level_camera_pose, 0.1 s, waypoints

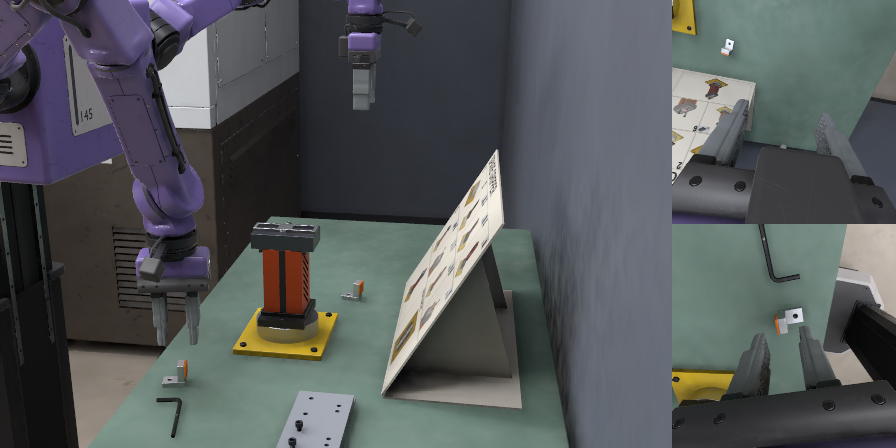R -222 514 1069, 0 100 0, -100 0 -7, 32. L 53 260 1531, 0 100 -1, 16 1 99, 72. Base. Camera 593, 0 31 95, 100 0 0
R444628517500600500400500493032 L513565633500600499516501599072 B500500500

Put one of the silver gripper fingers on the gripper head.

R445629517500600500400500494033 L514566632499600500516500599072
